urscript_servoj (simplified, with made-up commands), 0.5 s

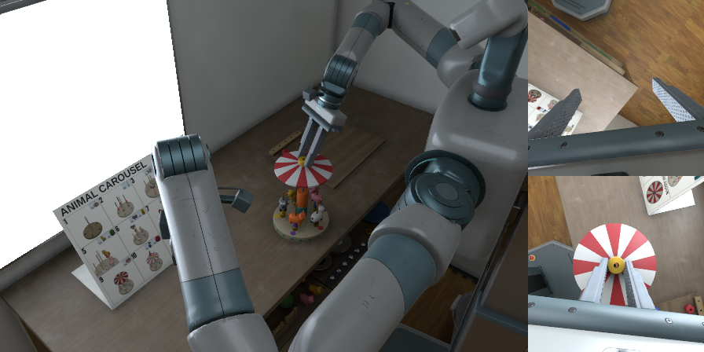R joints 99 43 -104 139 -105 64 41, 459 -97 1007, 19 30 -93, 85 -53 0, 29. L joints 105 86 -78 125 107 -111 75, 384 482 1154, 0 0 -100, -55 83 0, 128. Torso joints 746. Base. Camera 19 877 1818, 39 -67 -63, -86 -50 -1
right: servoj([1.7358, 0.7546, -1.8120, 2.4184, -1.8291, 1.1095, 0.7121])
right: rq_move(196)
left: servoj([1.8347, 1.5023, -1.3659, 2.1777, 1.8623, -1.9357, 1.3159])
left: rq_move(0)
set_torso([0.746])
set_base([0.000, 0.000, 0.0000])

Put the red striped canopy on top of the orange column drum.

right: servoj([1.7153, 0.7511, -1.8179, 2.4228, -1.8596, 1.1092, 0.7253])
right: rq_move(215)
set_base([0.000, 0.000, -0.0003])
